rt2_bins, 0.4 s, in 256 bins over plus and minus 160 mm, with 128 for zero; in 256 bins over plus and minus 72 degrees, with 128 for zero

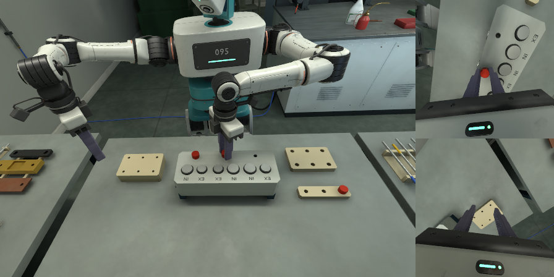R 420 -432 228, 0 0 -100, -82 -57 0, 55. L 411 -27 138, 0 0 -100, 94 35 0, 25. Base. Camera 858 -93 664, -71 1 -71, 9 99 -7

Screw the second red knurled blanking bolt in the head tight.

0 128 128 128 128 128 128 144 128 128 128 128 128 43 255 128 128 128
